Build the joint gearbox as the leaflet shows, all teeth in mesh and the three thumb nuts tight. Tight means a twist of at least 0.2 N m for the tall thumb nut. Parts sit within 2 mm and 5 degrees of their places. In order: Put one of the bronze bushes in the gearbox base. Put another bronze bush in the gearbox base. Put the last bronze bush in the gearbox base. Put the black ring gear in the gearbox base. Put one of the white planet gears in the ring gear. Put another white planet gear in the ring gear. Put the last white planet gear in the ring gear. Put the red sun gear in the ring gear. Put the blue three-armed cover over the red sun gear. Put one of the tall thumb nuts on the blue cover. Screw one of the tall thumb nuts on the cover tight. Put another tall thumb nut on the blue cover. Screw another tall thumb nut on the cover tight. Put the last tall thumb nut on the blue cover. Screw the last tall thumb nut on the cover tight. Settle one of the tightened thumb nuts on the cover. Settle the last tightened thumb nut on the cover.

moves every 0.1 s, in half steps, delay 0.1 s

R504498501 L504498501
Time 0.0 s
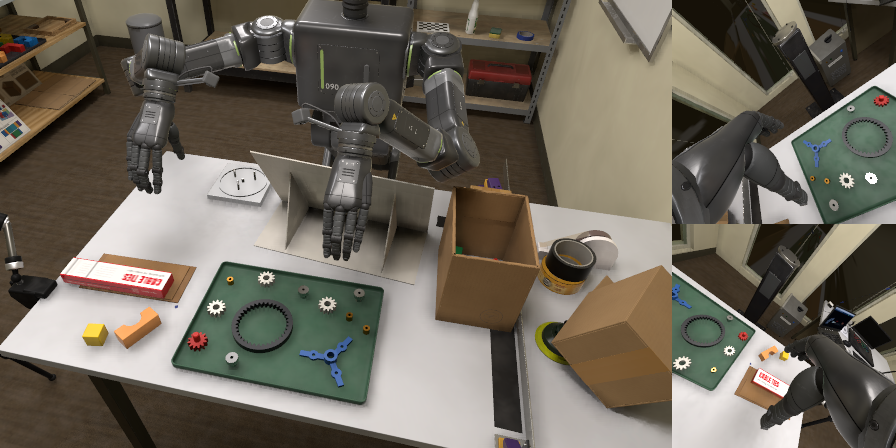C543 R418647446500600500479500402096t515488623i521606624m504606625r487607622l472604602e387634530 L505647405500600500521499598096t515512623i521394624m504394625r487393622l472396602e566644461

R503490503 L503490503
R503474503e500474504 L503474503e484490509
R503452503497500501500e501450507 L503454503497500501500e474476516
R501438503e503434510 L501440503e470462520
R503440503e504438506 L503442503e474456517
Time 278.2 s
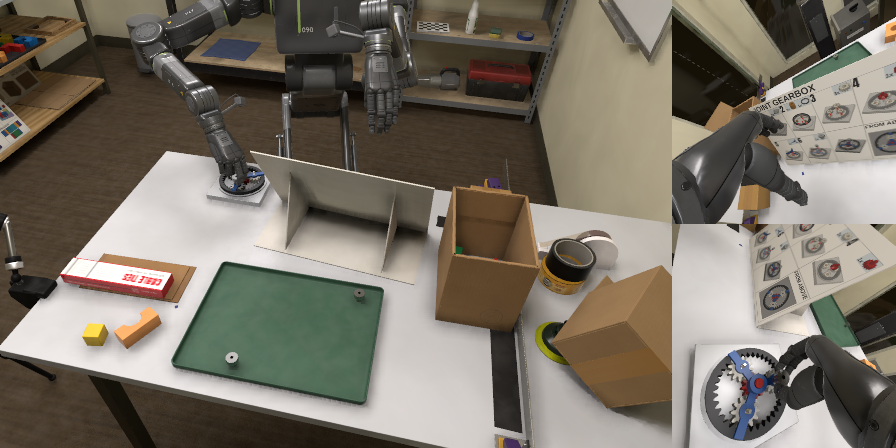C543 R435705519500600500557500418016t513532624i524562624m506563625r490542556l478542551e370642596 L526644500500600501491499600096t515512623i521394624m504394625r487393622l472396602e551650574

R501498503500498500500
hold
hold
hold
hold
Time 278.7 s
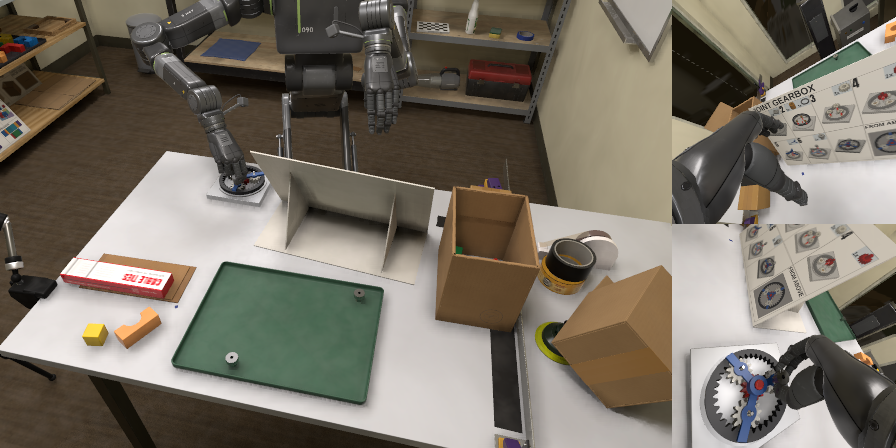C543 R435705519500600500558500418016t514532624i524562625m506563625r490542556l478542551e370642596 L526644500500600501491499600096t515512623i521394624m504394625r487393622l472396602e551650574

Rt504515495m500491496r500501500
R501496503500506500500t505525490i498488496m500486493
R501496503500512500500t507533485i497484494m500482491
R503498503500536500500e505520504
R503498503502564501500t507534484i497483494m499481491e511534500
R503496503500588500500
R503496503499600502500t509534484i497484494
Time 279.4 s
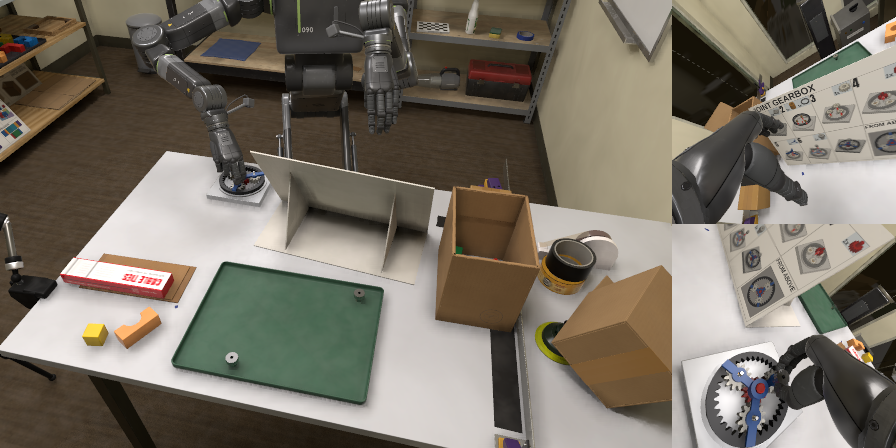C543 R435705519500600500533500406014t511533623i524561624m507564625r490543556l478542551e372647596 L526644500500600501491499600096t515512623i521394624m504394625r487393622l472396602e551650574

R503496503499604502500
R501496503499604502500t512532485i497485494
R501496503499580502500
R500496504499544502500t515530487i497487495
hold
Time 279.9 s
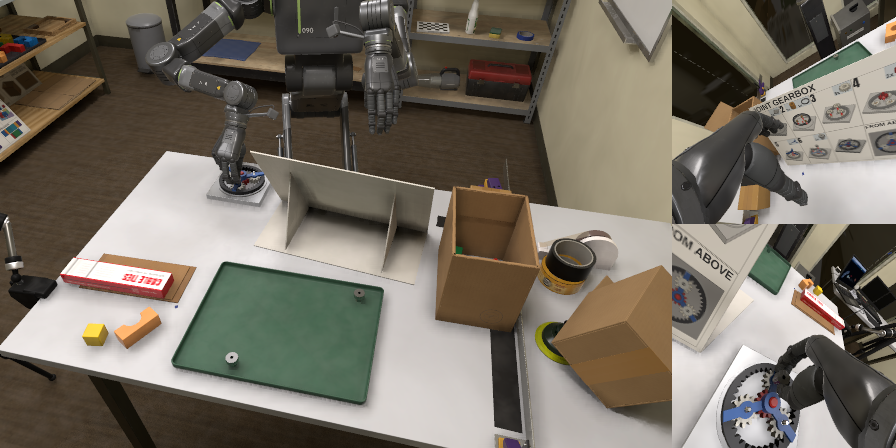C543 R436705519500600499461499408014t511533623i525559624m508565626r490543556l478542551e382656589 L526644500500600501491499600096t515512623i521394624m504394625r487393622l472396602e551650573

R496498505502504501500t511529488i497489496
Rt506527488i497489496m498479490
R499498504t495517492i498490496m498479490
R505496504500498500500t492510496i499494498m498488495
hold
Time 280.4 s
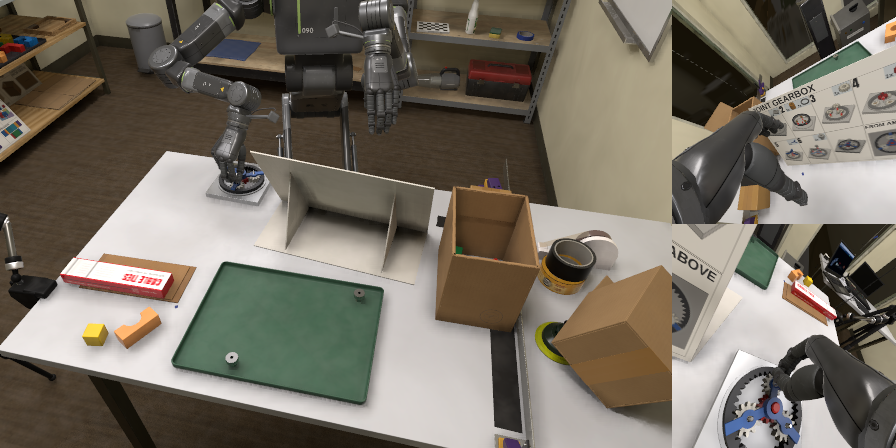C543 R435705519500600500457500410000t527551618i522553622m508555623r490543556l479542551e382656589 L525644500500600501491499600096t515512623i521394624m504394625r487393622l472396602e551650573

Rt493511495i499492497m498490496
Rt493511495
hold
Ri499490497m499489495
R501498503500500500500t492508497i500492498m499490496
Ri500491497
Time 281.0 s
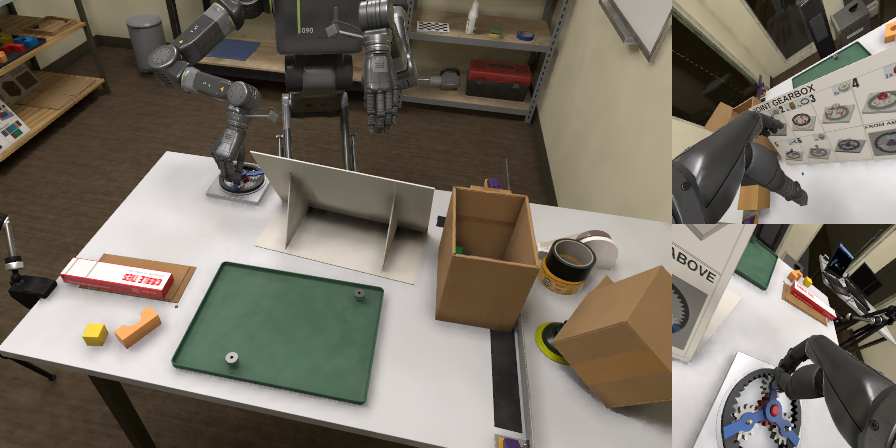C543 R435705518500600499457499410000t526551619i522554624m507554624r490543556l479542551e382655589 L525644500500600501491499600096t515512623i521394624m504394625r487393622l472396602e551650574

R503498503t493509496
Rt492510495i498490496m498491495
hold
R506498507t495507497i499492497m499493496
R510498508502494501500t492494502i501501500m500503500r500498504l500499503
R511500511502492501500t490478505i501511501m501513502r500499505l500498504
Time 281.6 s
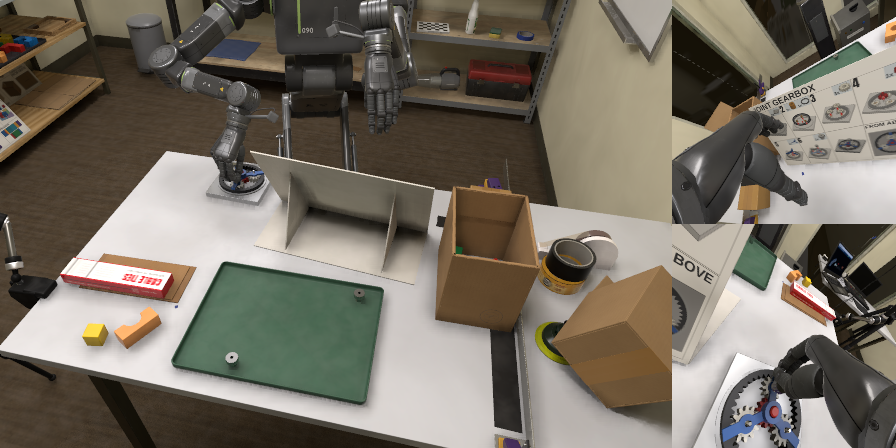C543 R435705518500600499457499410000t526551619i523555624m506552624r490543556l479542551e382655589 L526644500500600501491499600096t515512623i521394624m504394625r487393622l472396602e551650574

Rt489473505i501513501m500515501r501497507l500497506
R505502509502496501500t489471505i501511500m500513501r500498507l500498506
Rt488469504m500506500r500499505l500500504
Rt488477501i500502500
Rt497495500
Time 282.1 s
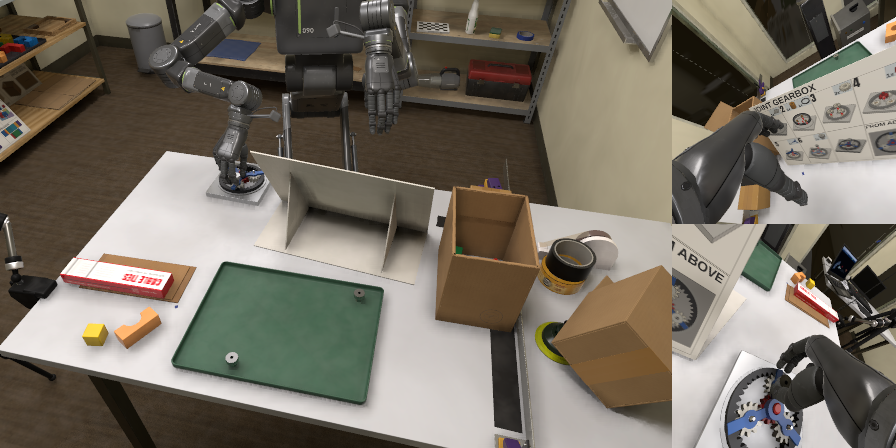C543 R436705519500600500460500408034t514520624i524569625m506570625r490540566l479539559e382656589 L526644500500600501491499600096t515512623i521394624m504394625r487393622l472396602e551650574

Rt502505500
Rt503507501
R502498501500498500500t502504500i500499500m500499500
R501498503500486500500
R499498502500470500500t501507498i499496499m500496499r500500498l501500499
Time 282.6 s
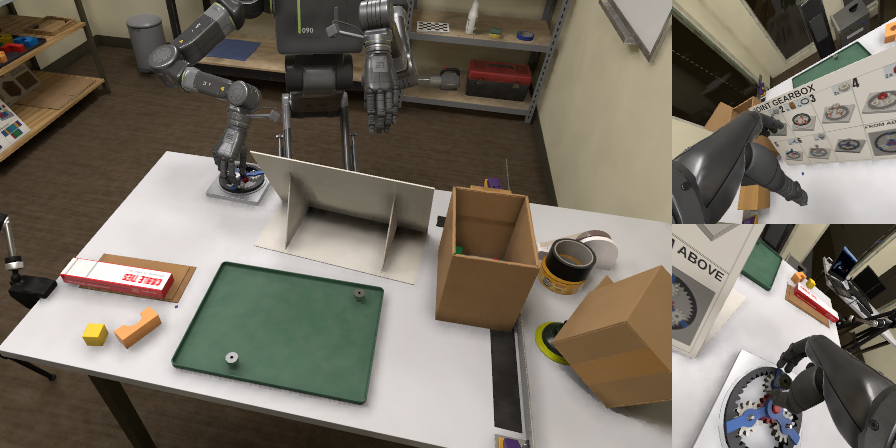C543 R436705519500600500461500408031t514522624i524569625m506569625r490540566l478539560e381655590 L526644500500600501491499600096t515512623i521394624m504394625r487393622l472396602e551650574

R499498502502444501500t501501500i499500500m501500500r500500499l501500500
R500498500500420500500t501505500i500498500m500498500r500500499l500500499
R499496502500408500500t501510498i500496499m500496499r500500497l500500497
R499496502498404499500t500512497i500495498
R500496500498406499500t498499501i500503501m500503501r500500502l500500502e473458513
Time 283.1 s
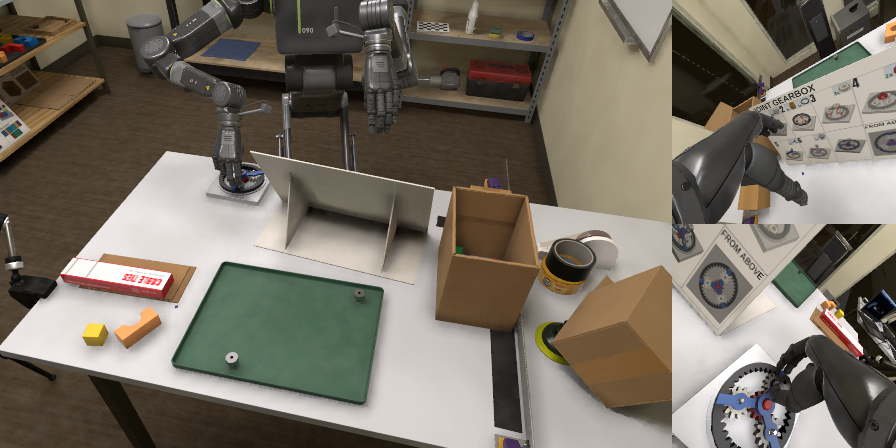C543 R436705519499600501515501401022t518527624i523564624m506565624r490540563l479539557e373649596 L526643500500600501491499600096t515512623i521394624m504394625r487393622l472396602e551650573

R499496497499410497500t496496501r500500502l500500502e485458500
R498494495499434497500t495495501r500500503l500500502
R499494497499464497500r500500501
Rt495501500
R502496501
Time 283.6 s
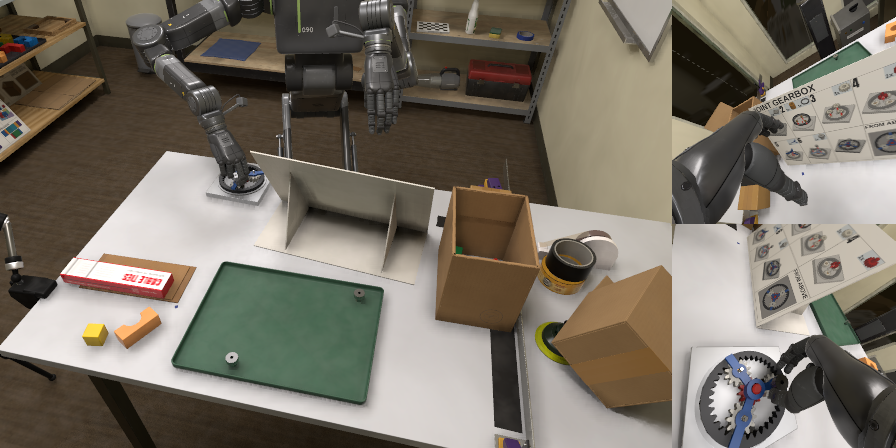C543 R436705519500600500563500422032t515522625i523568626m506569625r490540566l479539559e371643596 L526644500500600501491499600096t515512623i521394624m504394625r487393622l472396602e551650574

Rt498503500
Rt500503500i500496500m500496500
R502496501500504500500t501503499i500494500m500495500
R502496501500510500500t502503499i500494500m500495500
R502496501499522502500t502510498i500498499m500499499
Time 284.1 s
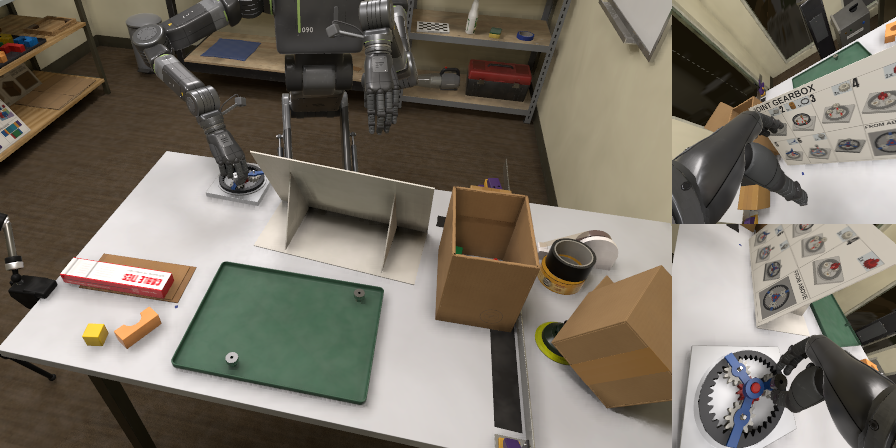C543 R436705519500600500561500421026t514522625i523563626m506564625r490540566l479539559e371643596 L526644500500600501491499600096t515512623i521394624m504394625r487393622l472396602e551650574

R502496501499530502500t502521495i499494497m500495497r500501498l500500498
R504496501498536499500t504533490i499489496m499490495r500500497
R504494500498534499500t505539485i498487495m499487494r500500497l501500497
R507494499498522499500t506534486m499492496r500500497
Rt506530488i498488496m500493498r500500497l501500498
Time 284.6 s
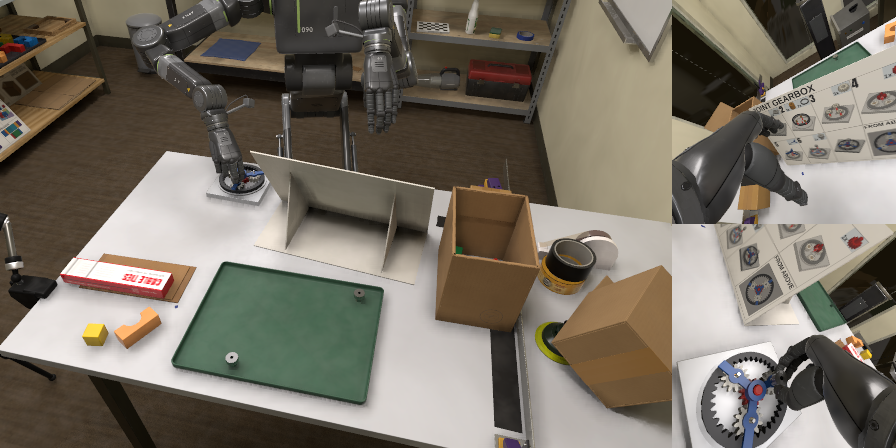C543 R435705519499600500540500409009t512532623i523558624m505556621r490540562l480539556e371645597 L525643500500600501491499600096t515512623i521394624m504394625r487393622l472396602e551650574

Rt506524491i499491497m500496499r500500497l500500498
Rt506519493i499492497m500498499r500500497l500500498
R501498503500500500500t506514496i499496499m500501501r500501497l500500498
Rt506512497i499497499m500502501r500501497l500501498
hold
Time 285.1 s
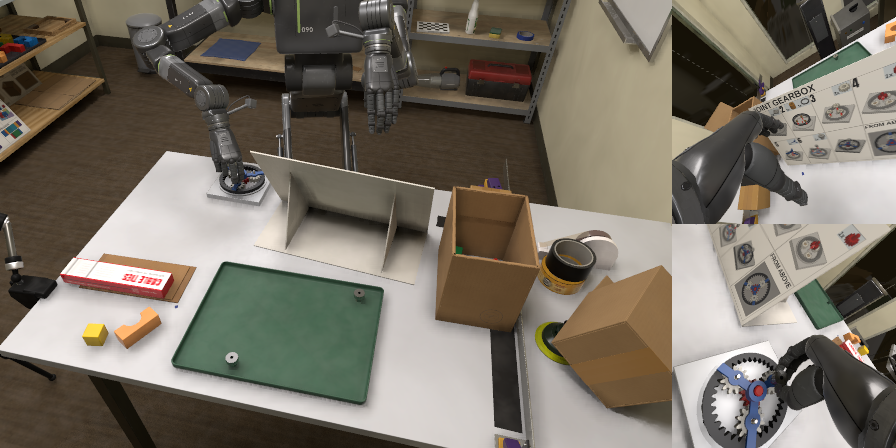C543 R435705519500600500539500408010t513533623i523559625m505556623r490541558l479540553e371645597 L526644500500600501491499600096t515512623i521394624m504394625r487393622l472396602e551650574

Rr500501498l500501499
Rm500499499
R502498501r500501499l499501499
hold
Rr500501500
Rt504511497i499495498l500501500
R504496501500496500500t503507498i500497499
R506496500500484500500t501502500i500499500l500499500
R509494499498470499500t500499500i500501500m500501500r500499500l500499500
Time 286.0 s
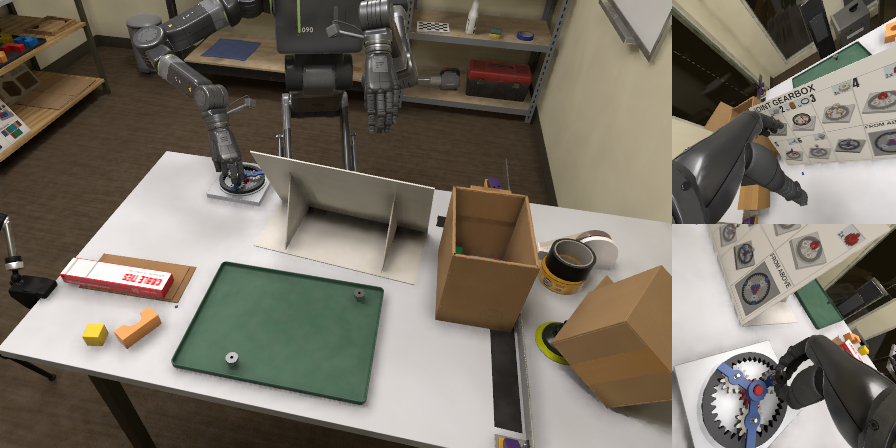C543 R435705519500600500541500409011t513532624i524560624m505557622r490543556l478542551e371644597 L526644500500600501491499600096t515512623i521394624m504394625r487393622l472396602e551650574

R509494499498460499500t500499500i500502500m500502500
R506496500498462499500t501499499i500503500m500503500
R504496501500476500500t501500499i500503500m500503500
Rt501498499i500505500m500506501r500499502l500500501
Rt502497500i500505501m500507502l501498503
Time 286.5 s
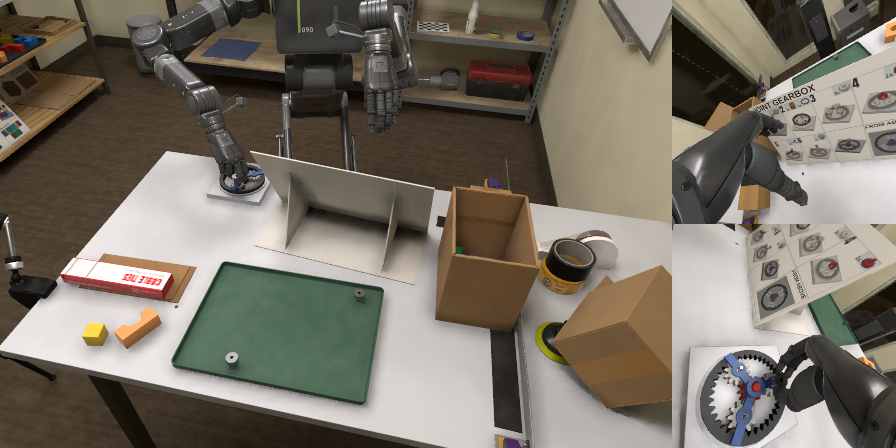C543 R436705519500600499563500422019t513527624i523563624m505560622r490542556l478541551e371643596 L526644500500600501491499600096t515512623i521394624m504394625r487393622l472396602e551650574

Rr500499506l501498505
Rt502500501i500501501m501503502r500499509l501499507
R499498502500502500500t501504501i500495500m501498502r500499507
R499498504500506500500l500500503
R499498504500516500500t500501500i500495500m500495500
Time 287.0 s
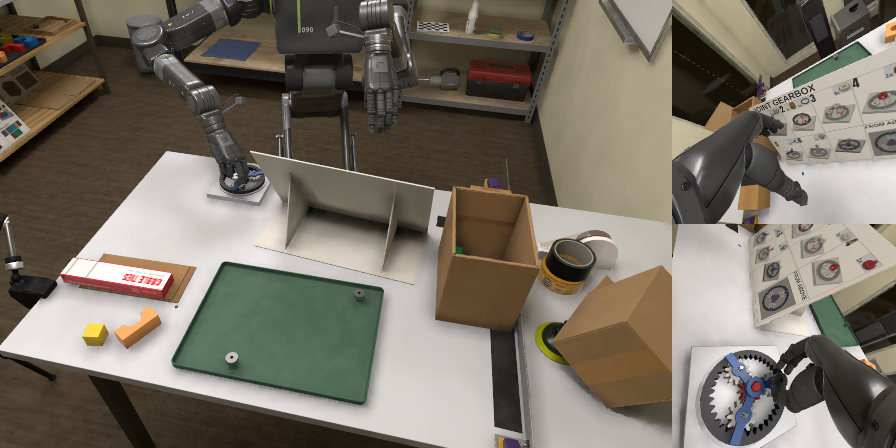C543 R436705519500600500562500422023t515526625i523565626m506565626r490540566l479539559e371643597 L526644500500600501491499600096t515512623i521394624m504394625r487393622l472396602e551650574

R500498504499528502500t500506498i500499499m500499498r500500499
R501498503499534502500t501513496i499496498m500496497r500500497l500500498
R504496501500536500500t502519494i499493497m499494497
R504496500500528500500t503523492i498489496m499491496r500500497l501500497
R504496500t504525490i498487495m499491496r500500497
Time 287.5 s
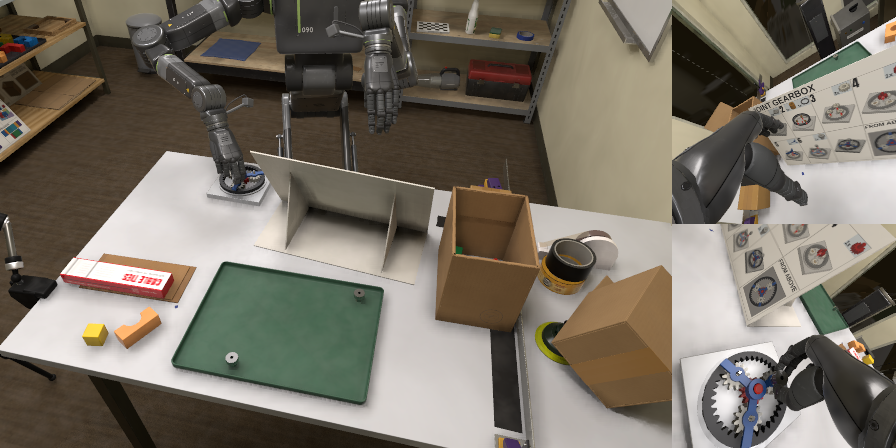C543 R435705519500600500542500409015t513531623i523562624m506561623r490540563l479539558e371645597 L525644500500600501491499600096t515512623i521394624m504394625r487393622l472396602e551650574

Rt506524491i498489496m500493497r500500497l500500497
Rt507524491i498488496m500492497r500500497
Rt507523492m500493498r500500497l500500498
R503494499498502499500t508529488i498485495m500490496l500501498
R503496499498506499500t508533485i498483494m500488495r500501498l500501498
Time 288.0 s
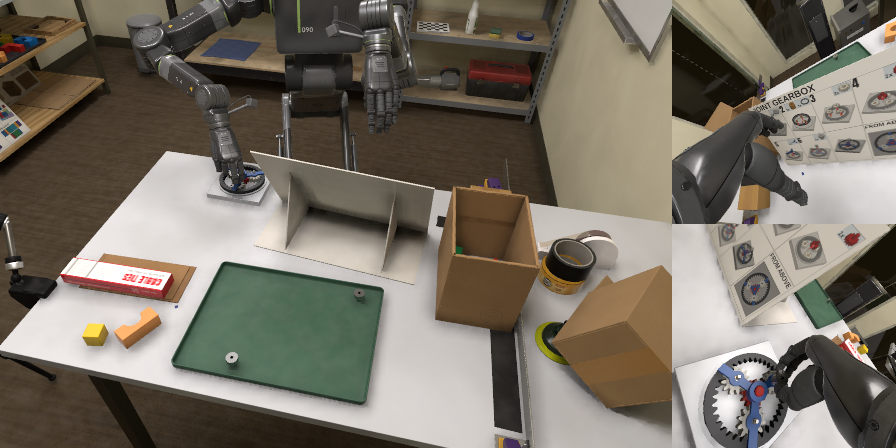C543 R435705519499600500539500408014t512531623i523561624m506559623r490540559l479539554e371645597 L525644500500600501491499600096t515512623i521394624m504394625r487393622l472396602e551650574

R504496500498518499500t508534484m500488494
R504496501500540500500t509536484i497482493m499487494l500501499
R506496500500562500500t509535484r499501499l500501499
R506496500500574500500t511534485i496483493m500488494
R506496500500578500500t513531487i496485494m501489495r500501499l500501499
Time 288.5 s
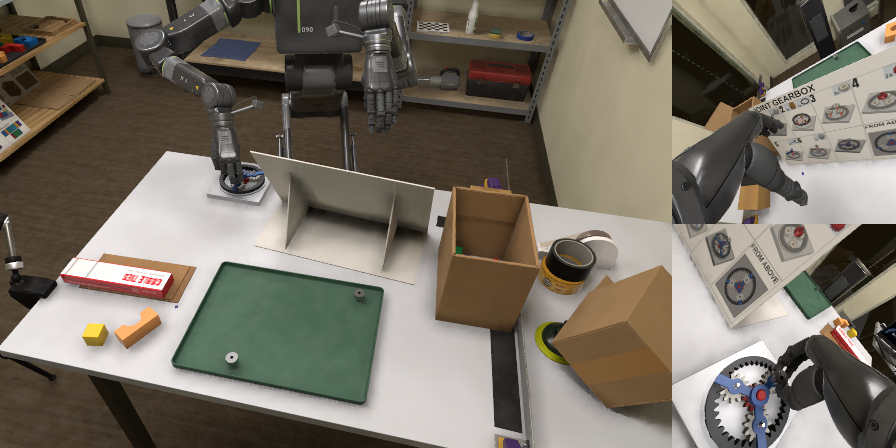C543 R435705519500600500510500401011t509533623i525559624m505559623r490541557l479541552e374649595 L526644500500600501491499600096t515512623i521394624m504394625r487393622l472396602e551650574

R506496500500578500500t515529488r500502499
R506496500499568502500t517527489i496486495m499490496e545524464
R511494500499542502500t518525491m499492497
Rt510522492i497489496m499494497
R513496501500504500500t509520493i498486495m500496499
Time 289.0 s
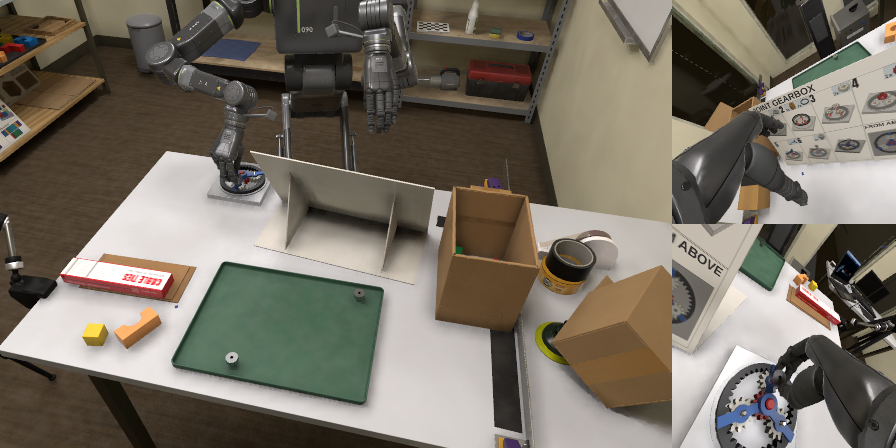C543 R434705519499600500461499408001t510539622i524561625m506551621r490543556l478542551e381654590 L525644500500600501491499600096t515512623i521394624m504394625r487393622l472396602e551650574

Rt507515495i498487496m500498500
Rt508512497i498488497m500499501
R501498503500500500500t507509498i498489497m500500501
hold
Rt507511496i497488496m500498499
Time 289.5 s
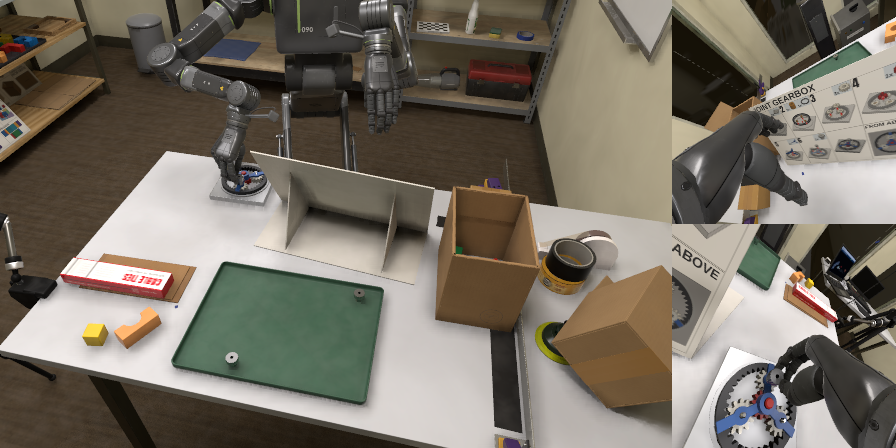C543 R435705519499600499459499409001t509540622i525561626m506552623r490543556l478542551e381654589 L526644500500600501491499600096t515512623i521394624m504394625r487393622l472396602e551650574

Rt507512496m500498499
hold
R501498503500500500500
hold
hold
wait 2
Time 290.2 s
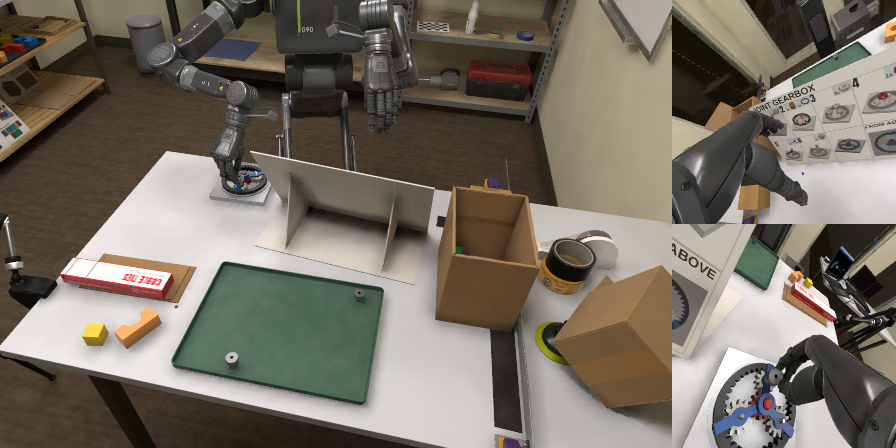C543 R434705519499600499459499409000t510541622i523559626m506552622r490543556l478542551e381654590 L525644500500600501491499600096t515512623i521394624m504394625r487393622l472396602e551649574

hold
hold
R510496502502494501500t506509497i499491497m500499500
R514498503503492499500t505500500i500497499m500505502r500499502l501499502
R514498503503490499500t505488502i500506500m500513502r500498506l501498506
Rt505483502i500510500m500515502r500498509
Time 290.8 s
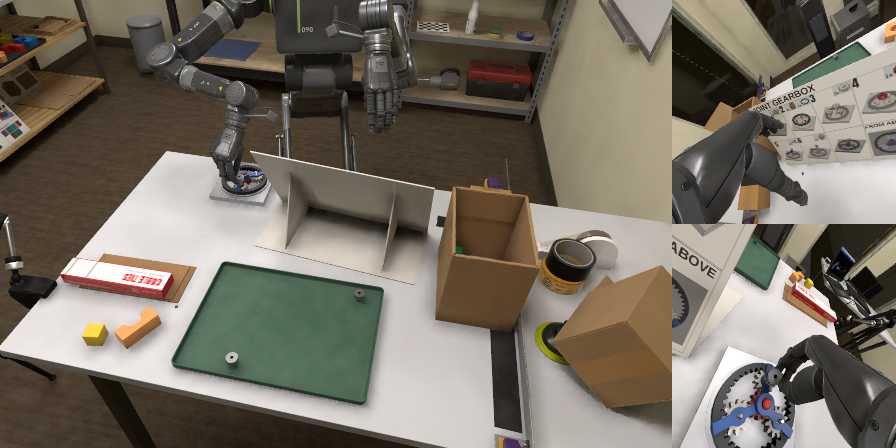C543 R434705519499600500461499408002t510541622i524560626m506556624r490542557l479541552e381654590 L525644500500600501491499600096t515512623i521394624m504394625r487393622l472396602e551650574

Rt506484502i500510499
Rt505489501r500499504l500500502
Rt501497500i500502500l500499503
Rt499500500i500499500
Rt499502500
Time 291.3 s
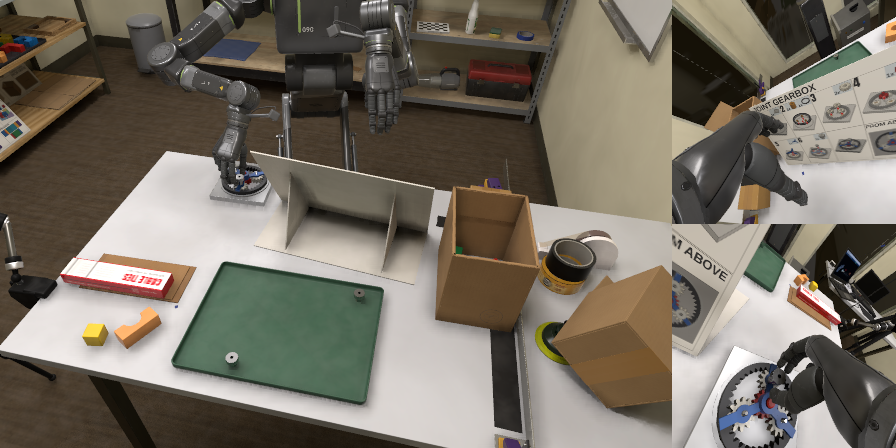C543 R436705519500600500463500407032t516522624i524570625m506569625r490540566l478539559e381654590 L526644500500600501491499600096t515512623i521394624m504394625r487393622l472396602e551649574

R499498502500492500500t499502500i500501500m500499500
R499498502500478500500t500506499i500499500m500497499r500501499l500500499
R499498502500456500500t500501500m501500500r500501500l500501500
R499500502500432500500
R499498504500414500500l501500501
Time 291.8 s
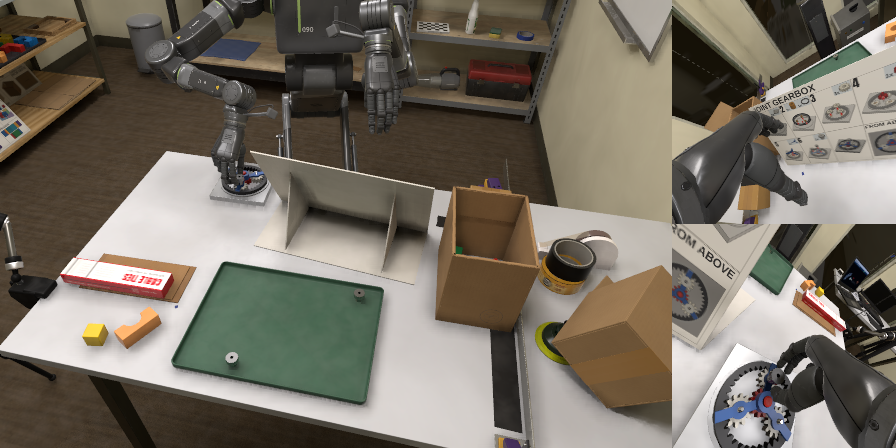C543 R435705519500600500481500402027t516526624i524569625m506568625r490541566l478539559e377651593 L526644500500600501491499600096t515512623i521394624m504394625r487393622l472396602e551649574

R500498504498406499500m500501500
R501498503498408499500
R504498501498410499500i500499500e483462504
R502496501498424499500e491466494
R502494501498452499500i500497500e496478494
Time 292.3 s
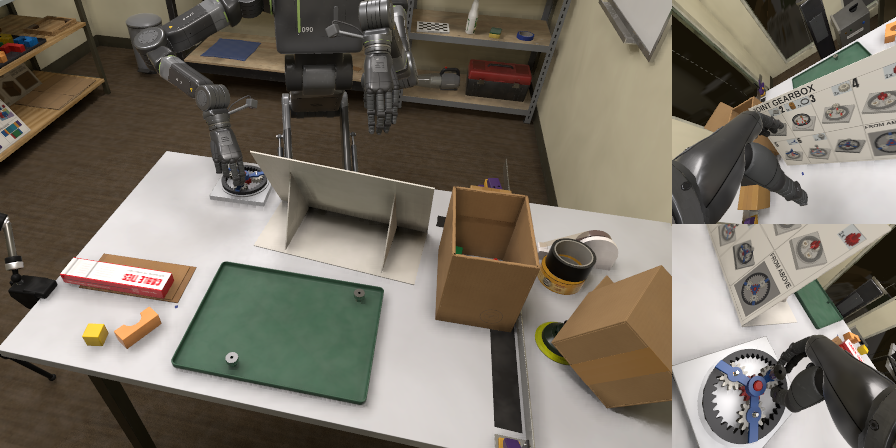C543 R435705519499600500552501414030t516525624i524571626m507569625r490541566l479539560e371643596 L525644500500600501491499600096t515512623i521394624m504394625r487393622l472396602e551649574

hold
R501496503i499496500
Ri499496499
Rt499501500m500499500
R501498503500502500500t499505500i500497499m500495500
